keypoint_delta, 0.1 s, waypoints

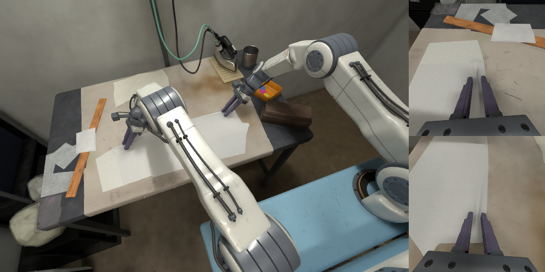R 78 681 569, -59 78 -19, -31 0 95, 18. L -365 681 396, -54 79 -31, -50 0 86, 19. Camera 697, -3 84 54, 100 3 0

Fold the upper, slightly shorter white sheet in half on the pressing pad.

R500503499498502508503503495 L500503499505502495496502509
